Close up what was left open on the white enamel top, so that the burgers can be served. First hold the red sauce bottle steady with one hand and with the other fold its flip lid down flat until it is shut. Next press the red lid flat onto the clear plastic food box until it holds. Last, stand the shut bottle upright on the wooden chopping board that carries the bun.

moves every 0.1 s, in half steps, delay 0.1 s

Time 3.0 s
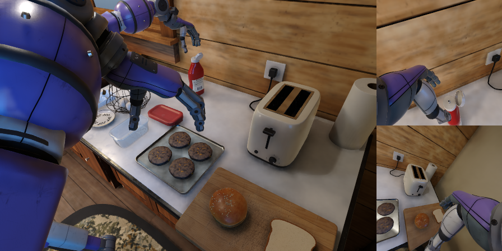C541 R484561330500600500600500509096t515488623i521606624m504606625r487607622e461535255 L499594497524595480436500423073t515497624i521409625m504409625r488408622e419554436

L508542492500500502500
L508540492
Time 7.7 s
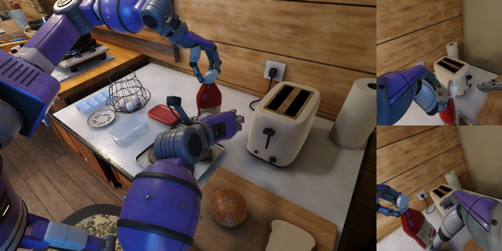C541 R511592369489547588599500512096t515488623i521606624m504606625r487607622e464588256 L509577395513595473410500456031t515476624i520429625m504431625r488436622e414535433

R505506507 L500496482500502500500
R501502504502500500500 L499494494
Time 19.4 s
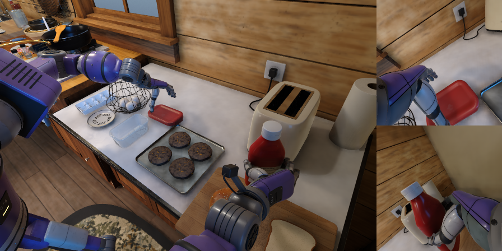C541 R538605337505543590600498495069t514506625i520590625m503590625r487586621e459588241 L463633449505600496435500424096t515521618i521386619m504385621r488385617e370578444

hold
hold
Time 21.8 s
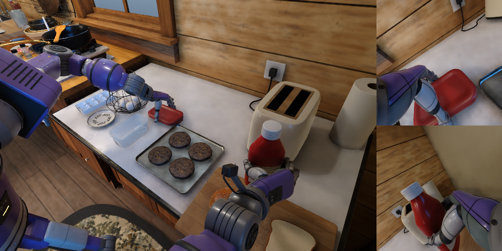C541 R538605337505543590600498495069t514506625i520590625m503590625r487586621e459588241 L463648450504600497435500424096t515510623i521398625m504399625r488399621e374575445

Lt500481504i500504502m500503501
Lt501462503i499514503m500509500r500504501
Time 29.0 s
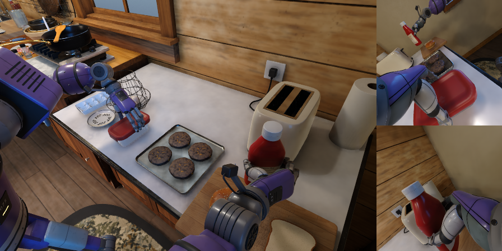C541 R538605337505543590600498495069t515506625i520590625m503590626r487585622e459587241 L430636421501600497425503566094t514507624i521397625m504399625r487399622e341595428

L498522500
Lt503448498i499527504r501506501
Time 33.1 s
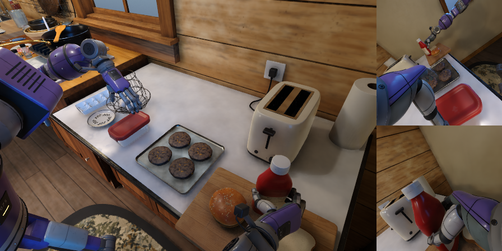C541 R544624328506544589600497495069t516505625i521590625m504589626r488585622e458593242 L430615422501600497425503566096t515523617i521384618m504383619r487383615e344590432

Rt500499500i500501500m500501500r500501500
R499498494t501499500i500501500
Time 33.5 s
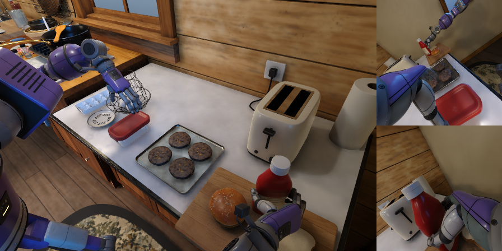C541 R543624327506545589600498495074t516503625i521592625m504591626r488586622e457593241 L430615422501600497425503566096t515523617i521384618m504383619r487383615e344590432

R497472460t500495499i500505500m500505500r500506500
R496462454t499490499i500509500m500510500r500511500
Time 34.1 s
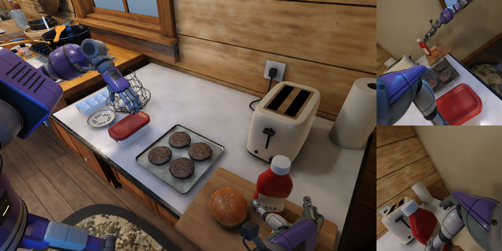C541 R542611312506545589600498494096t515489623i521603625m504605626r488603622e452588229 L430615422501600497425503566096t515523617i521384618m504383619r487383615e344590432

R500482484t500501500i500502499m500498499
hold
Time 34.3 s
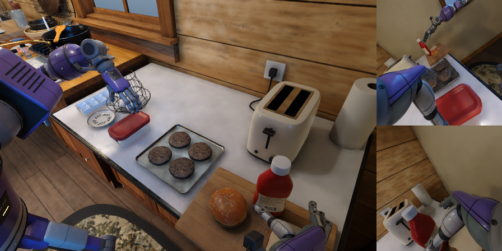C541 R542608309506545589600498495096t515489623i521601626m504605625r488604621e452587228 L430615422501600497425503566096t515523617i521384618m504383619r487383615e344590432

Ri500503499m500499500
hold
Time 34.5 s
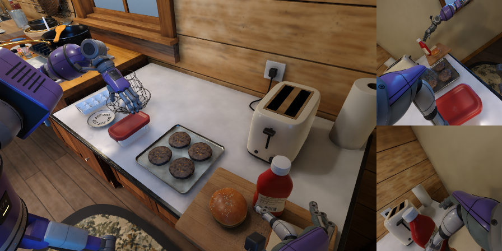C541 R542608309506545589600498495096t515489623i521600626m504604625r487604621e452587228 L430615422501600497425503566096t515523617i521384618m504383619r487383615e344590432

hold
R500500500
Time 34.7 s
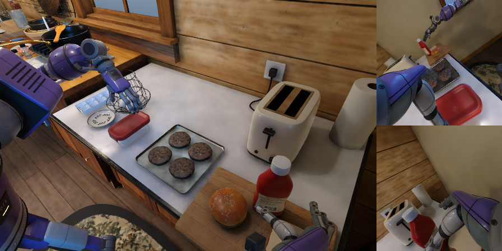C541 R542608309506544589600498495096t515489623i521601626m504604625r487604621e452587228 L430615422501600497425503566096t515523617i521384618m504383619r487383615e344590432

hold
hold
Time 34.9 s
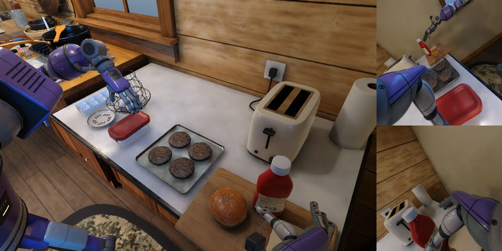C541 R542608309505544589600498495096t515489623i521601626m504604625r487604621e452587228 L430615422501600497425503566096t515523617i521384618m504383619r487383615e344590432

hold
hold
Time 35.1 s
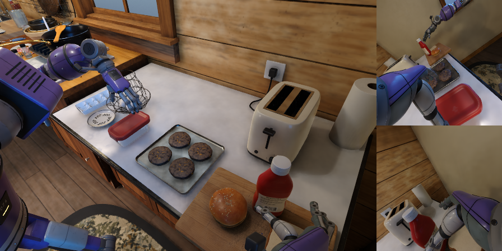C541 R542608309505544589600498495096t515489623i521601626m504604625r487604621e452587228 L430615422501600497425503566096t515523617i521384618m504383619r487383615e344590432

done
